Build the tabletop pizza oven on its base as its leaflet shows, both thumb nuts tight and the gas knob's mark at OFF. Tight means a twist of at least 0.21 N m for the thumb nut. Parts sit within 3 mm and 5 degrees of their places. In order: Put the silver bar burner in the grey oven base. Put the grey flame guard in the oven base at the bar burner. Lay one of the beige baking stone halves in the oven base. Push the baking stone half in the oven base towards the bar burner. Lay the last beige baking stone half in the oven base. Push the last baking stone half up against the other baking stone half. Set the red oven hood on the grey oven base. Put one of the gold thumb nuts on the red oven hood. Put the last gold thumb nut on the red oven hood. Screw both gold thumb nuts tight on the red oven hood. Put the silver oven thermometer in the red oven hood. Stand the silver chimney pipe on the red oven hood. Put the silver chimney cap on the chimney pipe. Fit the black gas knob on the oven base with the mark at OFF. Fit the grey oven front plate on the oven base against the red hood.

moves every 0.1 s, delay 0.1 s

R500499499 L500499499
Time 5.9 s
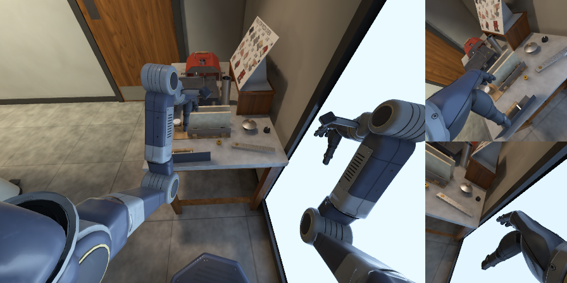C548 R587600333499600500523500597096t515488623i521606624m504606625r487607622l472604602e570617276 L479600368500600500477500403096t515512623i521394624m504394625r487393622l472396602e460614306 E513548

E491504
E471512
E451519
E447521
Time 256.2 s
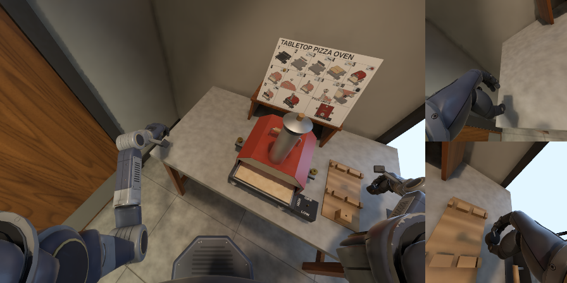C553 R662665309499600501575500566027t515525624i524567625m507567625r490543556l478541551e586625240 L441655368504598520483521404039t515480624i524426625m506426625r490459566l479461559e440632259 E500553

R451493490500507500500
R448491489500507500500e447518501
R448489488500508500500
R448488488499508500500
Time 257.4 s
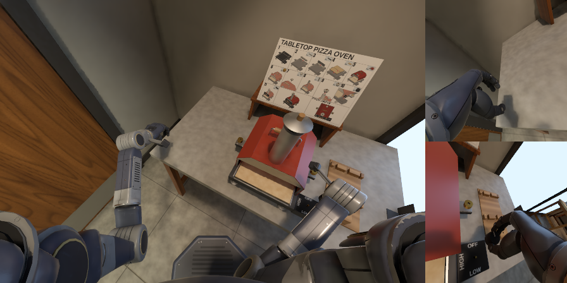C553 R600653296500600501593499537027t515525624i524567625m507567625r490543556l478541551e518625237 L441655368504598520483521404039t515480624i524426625m506426625r490459566l479461559e441632259 E500553

R478512495500503500500
R489509497
Rt505532489m499486495
hold
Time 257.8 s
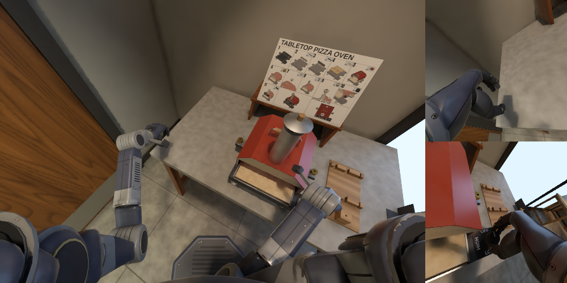C553 R592657295500600501594499534027t515525624i524567625m507567625r490543556l478541551e510621234 L442656368504598520483521404039t515480624i524426625m506426625r490459566l479461559e441632259 E500553

hold
hold
hold
R501500499500501500500
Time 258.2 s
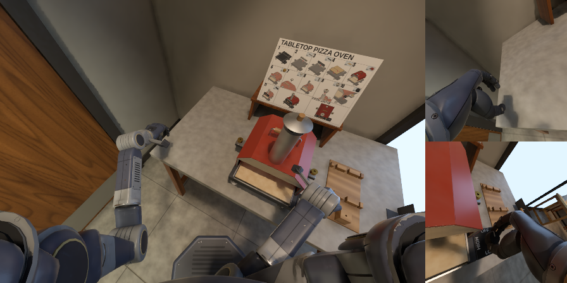C553 R592657295500600501594499534027t516525625i524567625m506567625r490543556l478541551e510621234 L441656368504598520483521404039t515480624i524426625m506426625r490459566l479461559e441632259 E500553

R502501499
Rt502531489m499487495
hold
hold
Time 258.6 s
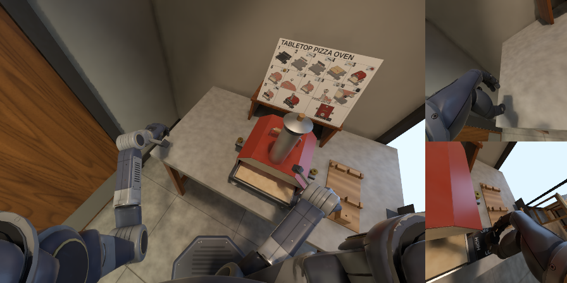C553 R592657295500600501594499533027t516525625i524567625m505567625r490543556l478541551e510621234 L441656368504598520483521404039t515480624i524426625m506426625r490459566l479461559e441632259 E500553

R501501498500499500500
R502502498499498501500
R503504498499498501500
R503505498
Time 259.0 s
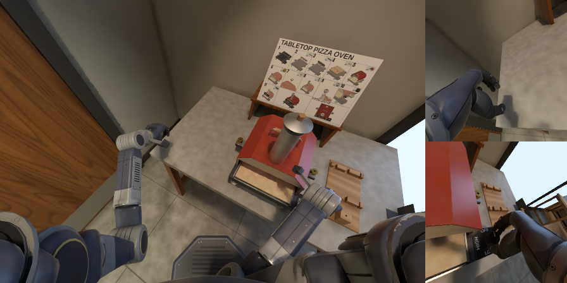C553 R593658295499600500594501535027t516525624i524567625m505567625r490543556l478541551e511622234 L441656368504598520483521404039t515480624i524426625m506426625r490459566l479461559e441632259 E500553

R501505498t501531489i498482494
R500505498
R500506499
R500506499
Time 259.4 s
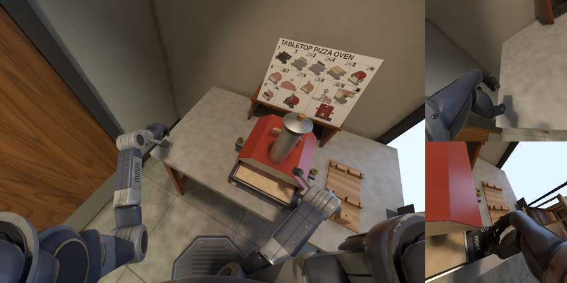C553 R593661294499600500594501535027t514525624i524567625m505567625r490543556l478541551e511621234 L441656368504598520483521404039t515480624i524426625m506426625r490459566l479461559e441632259 E500553

R501505498
R501505498
R501505498
R500506498
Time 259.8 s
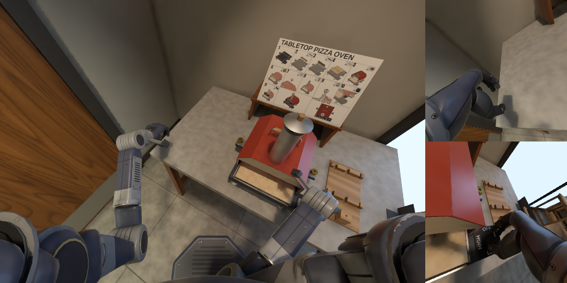C553 R593663294499600500594501535026t514525624i525567625m505567625r490543556l478541551e511621234 L442656368504598520483521404039t515480624i524426625m506426625r490459566l479461559e441632259 E500553

R500506498
R501504498499500500500
R501499499500500500500
hold
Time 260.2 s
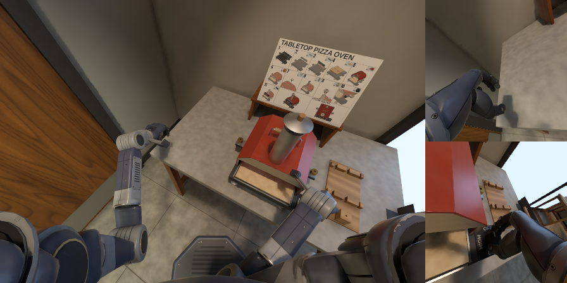C553 R593663294500600500594500535026t514525624i525567625m505567625r490543556l478541551e511621234 L442656368504598520483521404039t515480624i524426625m506426625r490459566l479461559e441632259 E500553

R501500498
R501500498
hold
hold
R502500498499500500500t501522493i498488496m501491496
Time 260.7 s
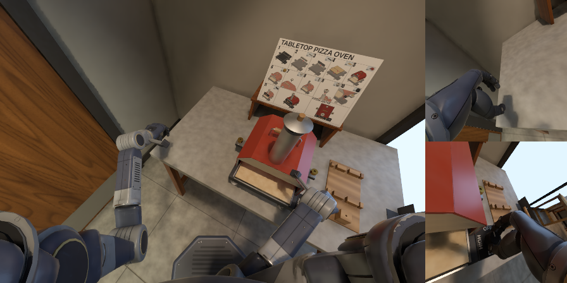C553 R593663294500600500594500535026t515525624i525567625m505567625r490543556l478541551e510621234 L442656368504598520483521404039t515480624i524426625m506426625r490459566l479461559e441632259 E500553

Rt500507499i499496499m500497499
Rt500499500i500501500m500501500
Rt500498500i500502500m499502500
Rt500498499i500504500m500504500
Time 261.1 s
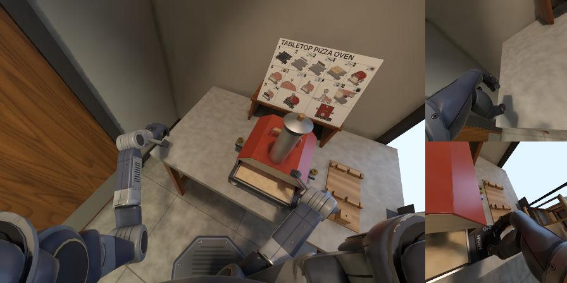C553 R594663294500600500594500535031t515522625i525568625m505568625r490543556l478541551e511621234 L442656368504598520483521404039t515480624i524426625m506426625r490459566l479461559e441632259 E500553

Rt500496499i500504500m500505500
Rt500488500i499512500m500513501r500498503l501498503
Rt500482500i499519500m501519500r500498506l500498505
Rm501516500r500499504l500499504
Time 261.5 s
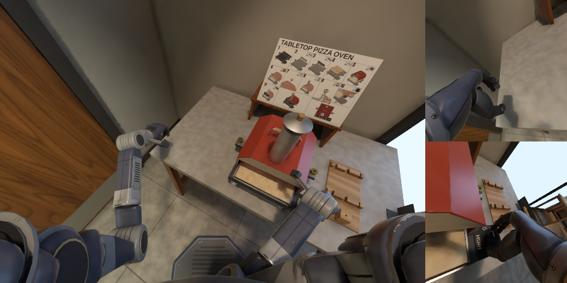C553 R594663294500600500594500535062t515508624i524585626m505585625r490541560l478539555e511621234 L441656368504598520483521404039t515480624i524426625m506426625r490459566l479461559e441632259 E500553

Rr500500502l500500502
Rr500500502l500500502
Ri500501500
R500497499r500500502
R500485499r500500502l501500502
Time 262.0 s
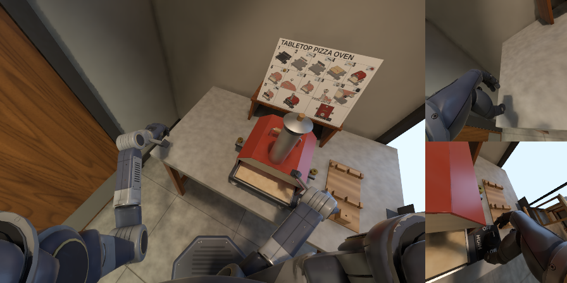C553 R594663294500600500594500535072t515503624i524590625m506590625r490541563l478539557e511621234 L441656368504598520483521404039t515480624i524426625m506426625r490459566l479461559e441632259 E500553

R504474498500501499500r500500502
R516470494500505496500t500501500r500500502
R531474491499509493500l500500501
R542486489499511490500r500500501
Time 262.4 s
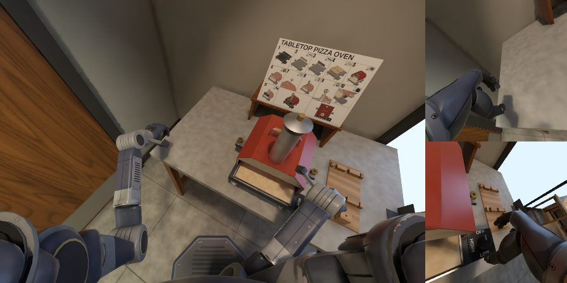C553 R599653293504600499595496530072t515503624i524590625m506590625r490541565l479539559e517625236 L442656368504598521483521404039t515480624i524426625m506426625r490459566l479461559e441632259 E500553

R549499487499513489500e521511511
R551507486500513489500e521510511
R550510487500513488500e524510506
R548512486499513488500e528509500
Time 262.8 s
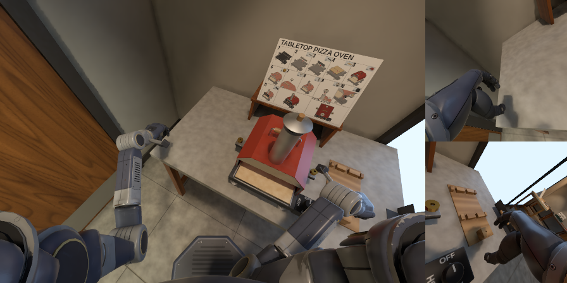C553 R620652287520598496597481512072t515503624i524590625m506590625r490541566l479539559e527630240 L441656368504598520483521404039t515480624i524426625m506426625r490459566l479461559e441632259 E500553

R548512486499513488500
R549511486499513488500
R550509486499513488500
R550506487500513488500
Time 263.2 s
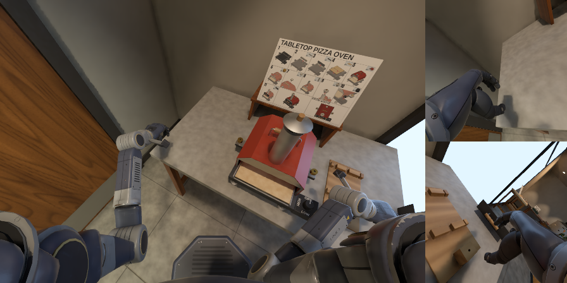C553 R643658281535593488593464493072t515503624i524590625m506590625r490541566l479539559e542633240 L441656368504598521483521404039t515480624i524426625m506426625r490459566l479461559e441632259 E500553

R550504488500513488500
R550505489499513488500
R549507490499513488500
R544510490500512489500
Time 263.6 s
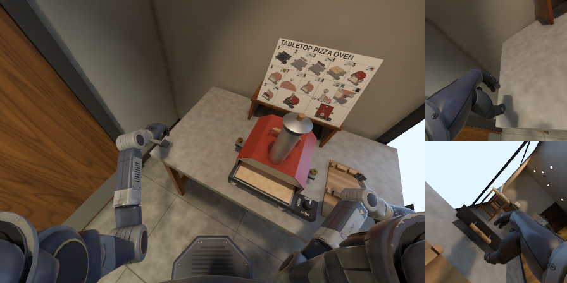C553 R668661275549584477580446474072t515503624i524590625m506590625r490541566l479539559e563633241 L441656368504598520483521404039t515480624i524426625m506426625r490459566l479461559e441632259 E500553

R537513490500510491500
R527515492500508493500e535490507
R518514494500506494500e527491506
R508508497
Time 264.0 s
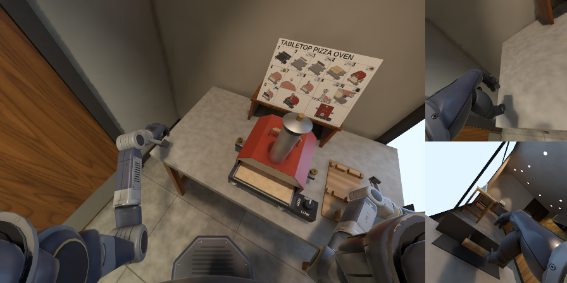C553 R682667272555577470569437464072t515503624i524590625m506590625r490541566l479539559e578629244 L441656368504598521483521404039t515480624i524426625m506426625r490459566l479461559e440632259 E500553

R501502499500501499500
hold
hold
hold
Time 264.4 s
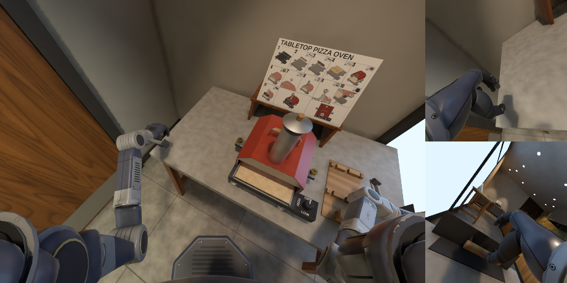C553 R682668272556577469568436464072t515503624i524590625m506590625r490541566l479539559e579629245 L441656368504598520483521404039t515480624i524426625m506426625r490459566l479461559e440632259 E500553

hold
R498499500
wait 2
R499500499
R500509499
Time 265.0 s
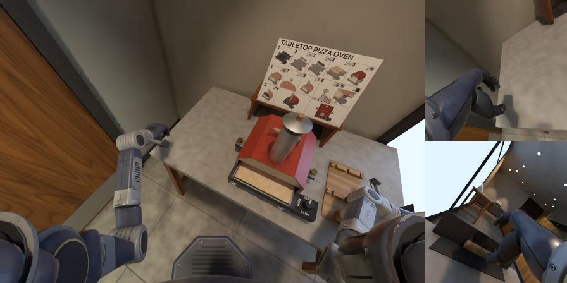C553 R682668272556577469568436464072t515503624i524590625m506590625r490541566l479539559e578629245 L441656368504598520483521404039t515480624i524426625m506426625r490459566l479461559e440632259 E500553

R502519498
R504522498501499499500
R504519498
R502510498
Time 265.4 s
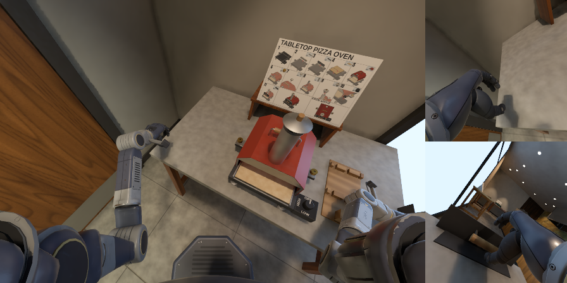C553 R683676271557577470568436464072t515503624i524590625m506590625r490541566l479539559e581627247 L441656368504598520483521404039t515480624i524426625m506426625r490459566l479461559e440632259 E500553

hold
hold
hold
Rt500506500i500496500m500496500
Rt500507500i500495500m500495500
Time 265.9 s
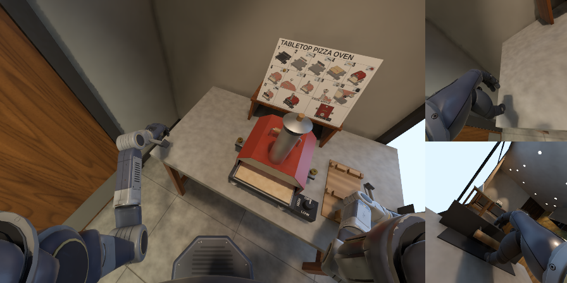C553 R684677271557577470568436464071t515504624i524590625m506590625r490541566l479539559e582627247 L441656368504598520483521404039t515480624i524426625m506426625r490459566l479461559e440632259 E500553

Rm500495500
Rt500505500i500495500m500495500
Rt500505500i500495500m500495500
Ri500495500m500495500
